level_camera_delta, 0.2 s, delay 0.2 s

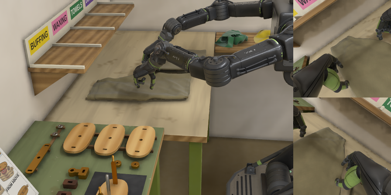R -7 787 1831, -1 99 -16, -100 1 8, 28, tips 15 17 124, 15 77 125, 6 43 74, -10 40 66, -21 39 59. L -42 784 1626, 4 99 15, 96 0 -28, 28, tips 15 -17 124, 15 -77 126, 6 -44 74, -10 -40 66, -21 -39 60. Base. Camera 855, -2 46 89, 100 4 0

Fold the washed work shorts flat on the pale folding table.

R498536499500500500501t500500500m500500500r500500500l500500499 L502539502500497500501t500500500m500500500r500500500l501500500 B500500500
